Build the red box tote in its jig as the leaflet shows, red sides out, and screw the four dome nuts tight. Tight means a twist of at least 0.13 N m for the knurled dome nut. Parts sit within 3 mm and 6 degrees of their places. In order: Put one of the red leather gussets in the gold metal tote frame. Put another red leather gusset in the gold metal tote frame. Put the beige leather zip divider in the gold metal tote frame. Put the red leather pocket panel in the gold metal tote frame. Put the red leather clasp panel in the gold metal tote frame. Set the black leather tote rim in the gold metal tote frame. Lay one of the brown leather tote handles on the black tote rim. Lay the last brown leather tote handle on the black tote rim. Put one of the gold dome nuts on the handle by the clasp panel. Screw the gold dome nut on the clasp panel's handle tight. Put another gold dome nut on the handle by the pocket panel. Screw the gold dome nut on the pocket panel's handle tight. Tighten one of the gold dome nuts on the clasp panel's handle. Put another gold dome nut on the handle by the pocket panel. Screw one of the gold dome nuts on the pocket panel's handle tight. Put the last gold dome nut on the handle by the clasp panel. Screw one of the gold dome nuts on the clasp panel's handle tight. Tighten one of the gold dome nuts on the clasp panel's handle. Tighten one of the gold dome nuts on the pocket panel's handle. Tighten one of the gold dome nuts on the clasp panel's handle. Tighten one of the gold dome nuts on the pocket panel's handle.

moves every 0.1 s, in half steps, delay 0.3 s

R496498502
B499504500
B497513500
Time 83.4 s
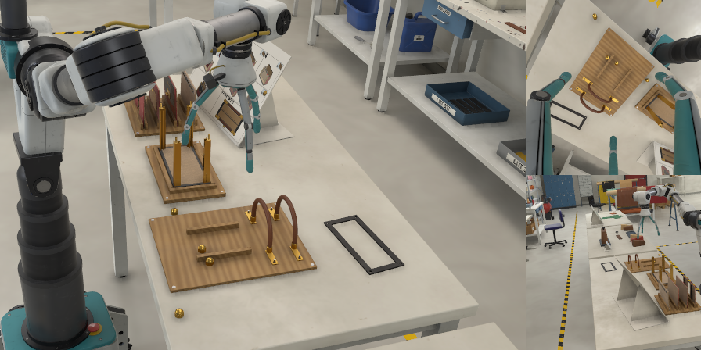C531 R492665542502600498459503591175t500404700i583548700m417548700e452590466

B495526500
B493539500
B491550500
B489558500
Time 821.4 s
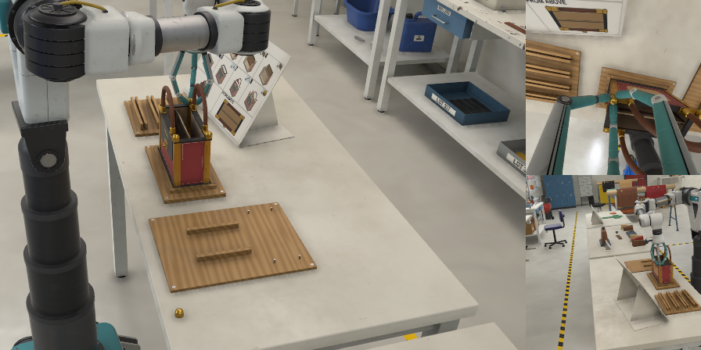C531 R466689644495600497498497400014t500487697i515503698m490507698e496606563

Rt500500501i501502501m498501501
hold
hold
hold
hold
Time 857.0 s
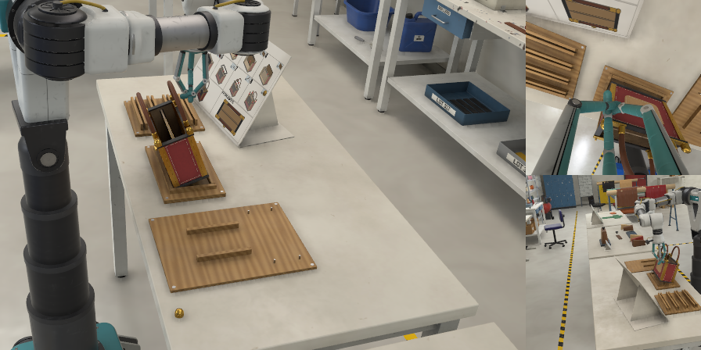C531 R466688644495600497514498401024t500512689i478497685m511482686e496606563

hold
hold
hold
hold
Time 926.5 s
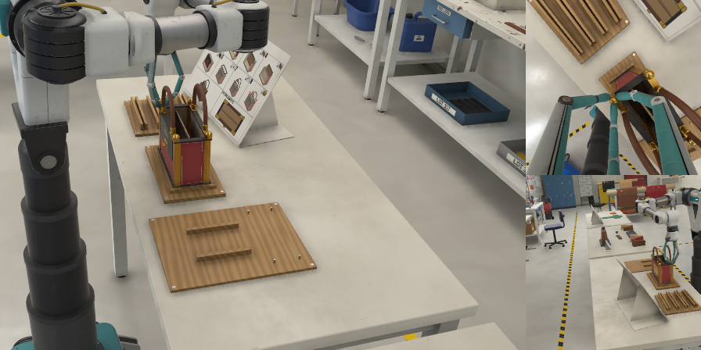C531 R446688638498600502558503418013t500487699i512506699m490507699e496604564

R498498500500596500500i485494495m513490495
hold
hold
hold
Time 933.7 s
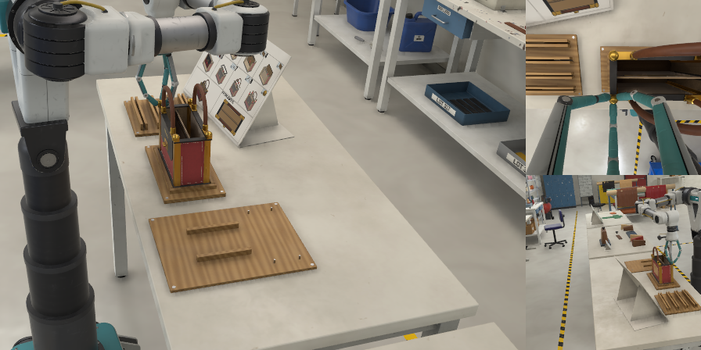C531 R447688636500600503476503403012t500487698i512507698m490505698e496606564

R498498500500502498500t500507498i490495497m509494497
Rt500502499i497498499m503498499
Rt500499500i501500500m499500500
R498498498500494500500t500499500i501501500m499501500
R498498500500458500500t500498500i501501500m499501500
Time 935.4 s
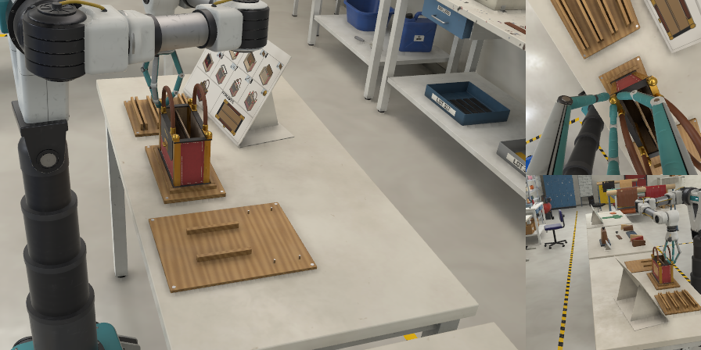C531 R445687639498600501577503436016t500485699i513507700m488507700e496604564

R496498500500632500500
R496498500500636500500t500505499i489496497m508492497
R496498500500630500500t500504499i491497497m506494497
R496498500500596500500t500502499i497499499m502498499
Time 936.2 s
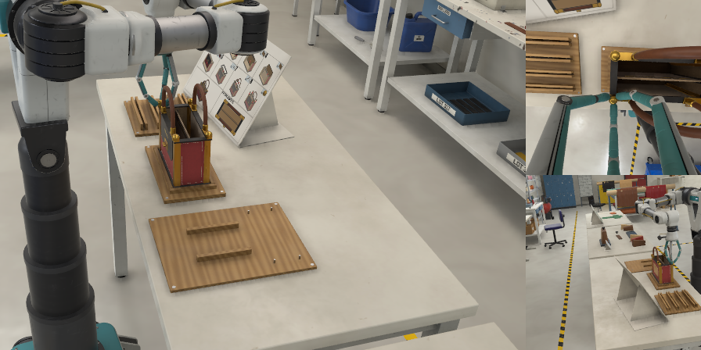C531 R447688636500600503478503403014t500486698i513505699m489507699e496606564

R498498500500414500500t500497500i502502500m497502500
R498498500500382500500t500498500m498501500
R498498500500366500500i503502500m497501500
R496498500500362500500t500499501i502502500m497501500
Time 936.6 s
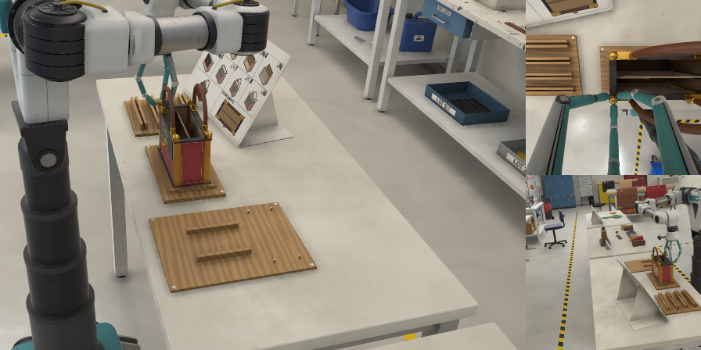C531 R447688637500600503483503402019t500484698i514507699m488509699e496606564

R496498500500368500500i497500500m501498500
R496500500500404498500t500502501i495499500
R498500500t500504501m503498501
Rt500504500i496498500m503498500
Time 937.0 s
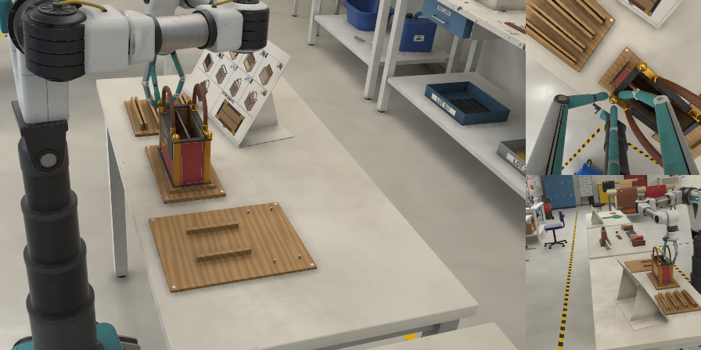C531 R446687638498600502553503415025t500482699i517509699m484510699e496605564

R498498500500502500500t500501500i499499500m500499500
R498498500500542500500t500503498i494496498m505497498
R498498500500584500500t500507497i489493495m509495496
R498500500500618500500t500505498i492495496m507496497
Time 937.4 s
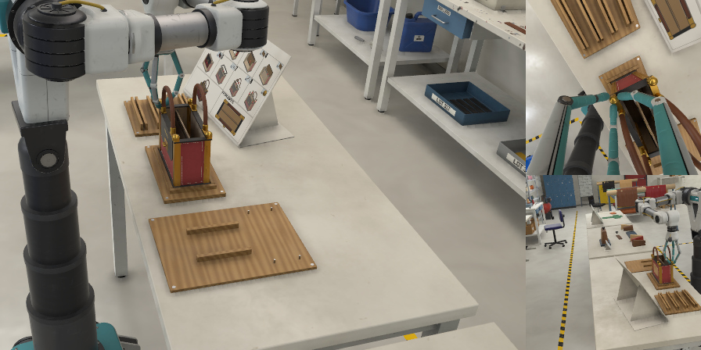C531 R445688639498600501577502436017t500485699i513508700m488507699e496604564

R496498500500632500500t500505498i491495496m506496497
R496498500500636500500t500506498i490495496m506495497
R498498500500630500500t500505498i492496497m505496498
R498498500500596500500t500502500i497499500m502499500
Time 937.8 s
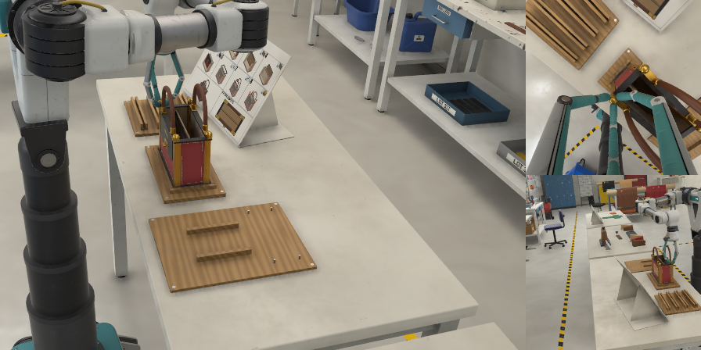C531 R446688638499600502542502409013t500486698i512506699m490506698e496605564

R498498500500556500500t500499500i501500500m500501500
Rt500499500i501501500m499501500
R498498500500500500500t500498500i502501500m498501500
R498498500500460500500t500498500i502502500m498501500
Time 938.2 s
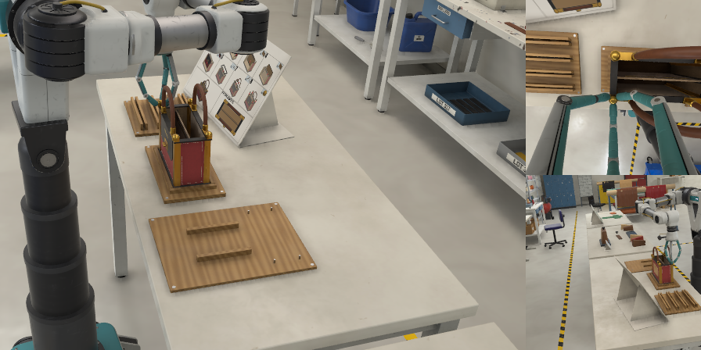C531 R447688636500600503478502403014t500486698i512506699m489506698e496605564

R496498500500416500500t500497500m498501500
R496498500500382500500t500498500i503502500m497502500
R496498500500366500500t500498500m497502500
R498498500500360500500t500498501m497502501
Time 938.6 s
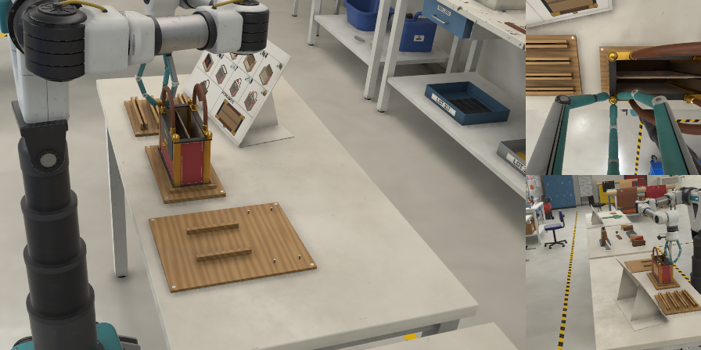C531 R447688636500600503483502402019t500483699i515508699m487508698e496606564

R498500500500366500500t500501501i498499500m500499501
R496500500500404500500t500503501i496498501m502498501
Rt500505500i496498500m503498500
Rt500505500i496498500m504498500
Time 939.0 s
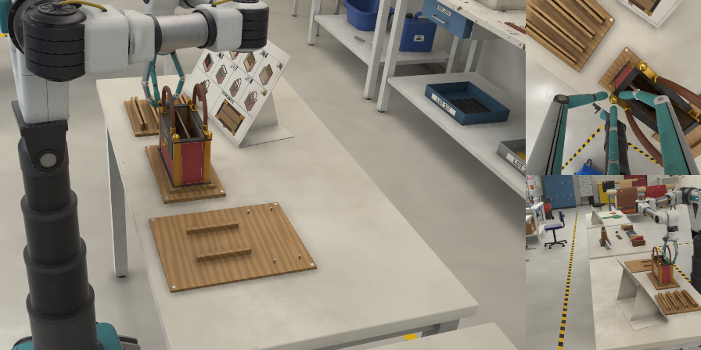C531 R446687638498600502553502415026t500480699i517509699m484510699e496605564

R498498500500502500500t500503499i496498499m504498499
R498498500500542500500t500506498i491495497m508495497
R498498500500584500500t500509496i486492494m512493495
R498498500500618500500t500506498i489494496m508495497
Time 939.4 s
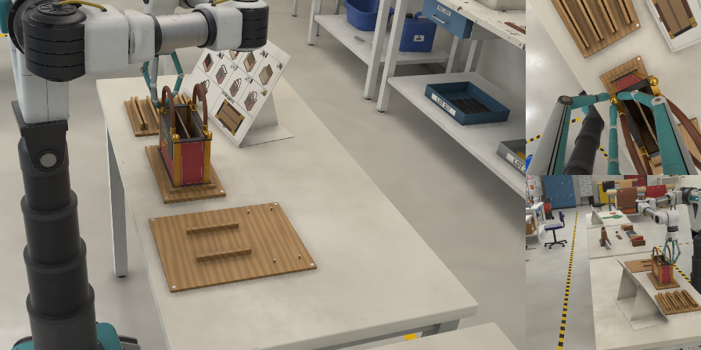C531 R445688639498600501577502436017t500486699i514508700m487507699e495604564

R498498500500632498500i489496496
R498496500500636498500
R498496500500630498500t500507498i487496496m509495497e500514498
R498498500500596500500t500508497i486495495m511494496
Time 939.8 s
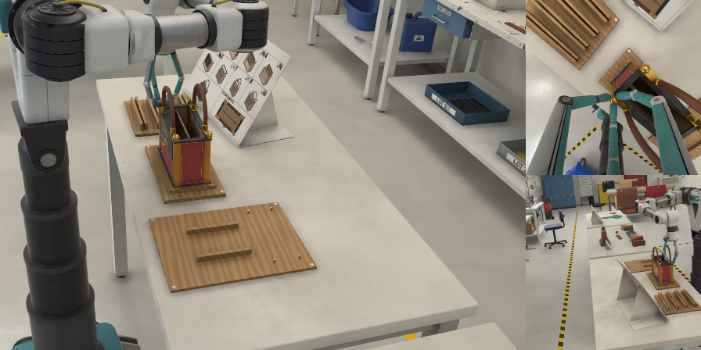C531 R446688638498600502542503409013t500487698i513506699m489506698e496605564

Rt500509496i485494494m512493495
Rt500506498i489497496m507496497
hold
R496496498t500505499
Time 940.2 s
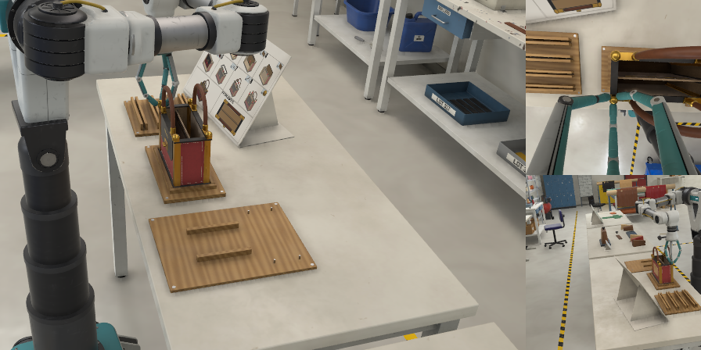C531 R447688637500600503477502403013t500487698i512506699m489506699e495606564

hold
hold
Rt500503499i495499499m504498499
R498498498500502500500t500501500i499500500m500501500
Rt500499500i501501500m499501500
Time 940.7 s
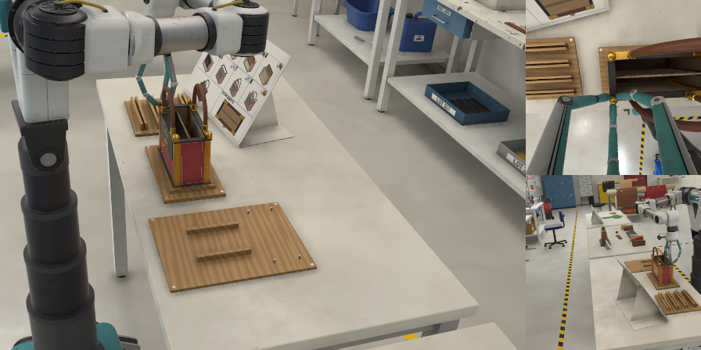C531 R447688636500600502473502404014t500487699i512506699m489506698e495607564

R498498498500496500500t500499500i501501500m498501500
R498498498500458500500t500498500i502501500m498501500
R498498500500416500500t500498500i502502500m497501500
R498498500500382500500t500497500i502502500m498501500
R498498502500366500500m498501500
R498498500500362500500i502501500m498502500
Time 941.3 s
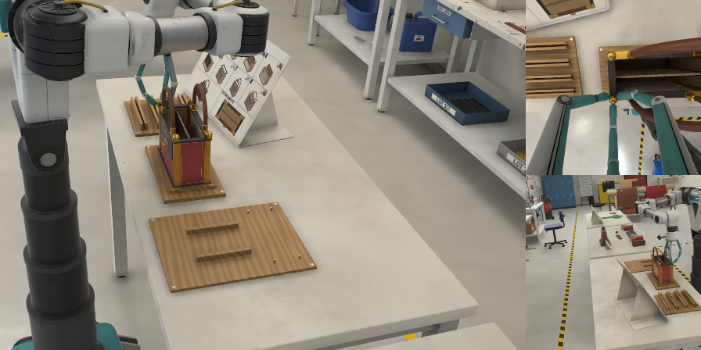C531 R447688636500600502477502403018t500484699i514507699m487507699e496607564

R498498500500366500500t500502501i497499500m501500501
R496498500502404500500t500504501i496498500m503499501
R496500500502446500500t500504500
Ri499500500m501500500
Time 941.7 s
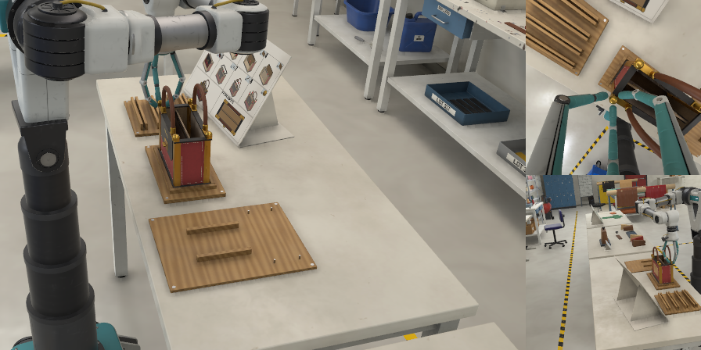C531 R446687638498600502544502410024t500481699i516509699m484508699e496605564

R498500500500502500500t500505498i494496498m506497498
R498498500500542500500t500508497i489493496m511494496
R498498500500586500500m510494496
R498498500500618500500i490495496m508495497
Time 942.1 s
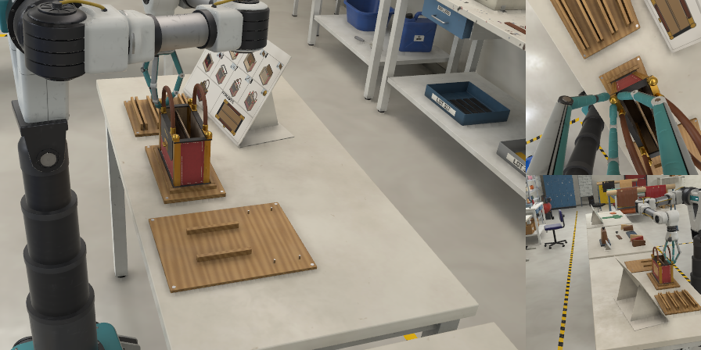C531 R445688639498600502577503436017t500486699i514508700m487507700e496605564

R498498500500632500500i489496496m507495497
R498498500500636500500
R498498500500630500500t500505498i492497497m505496498
R498498500500596500500t500502499i498498499m502499499
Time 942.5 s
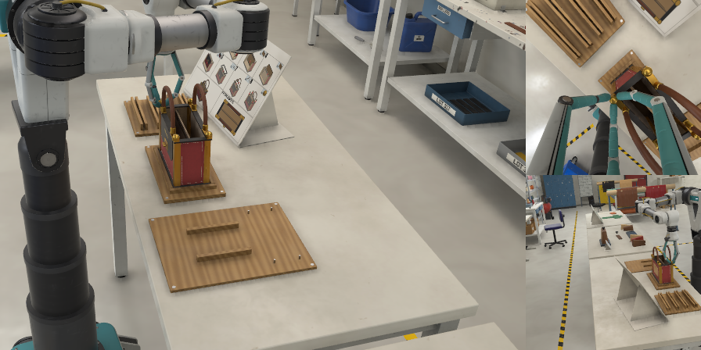C531 R446688638498600502550503413013t500487699i513506699m490506699e496605564

R498498500500556500500t500499500i501500500m500501500
Rt500499500i502500500m499501500
R498498500500500500500t500498500i502501500m498501500
R498498500500458500500t500498500i502502500m498501500
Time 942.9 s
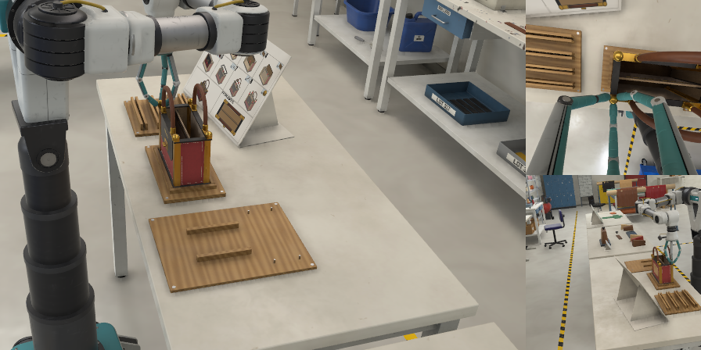C531 R447688637500600503482503402014t500487698i512507699m489506699e496606564

R498498500500416498500t500496500i503502500m497502500
R498498500500382498500m496502500
R496498500500366498500i502501500m496502500
R496498500500362500500t500499500i501501500
